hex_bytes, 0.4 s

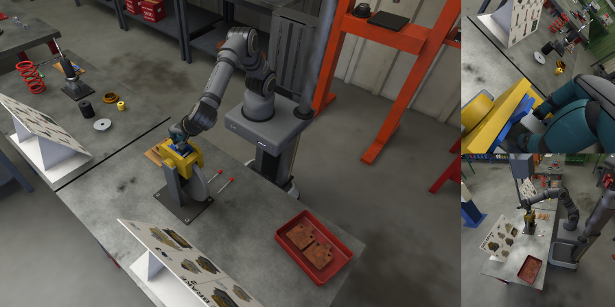R -168 705 674, -4 100 2, -75 -4 67, 6, tips 13 25 104, 15 50 106, 6 38 53. Base. Camera 987, 0 74 67, 100 0 0

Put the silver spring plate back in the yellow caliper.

800800800800800800D067F577C8107F68A580680080080E800800800
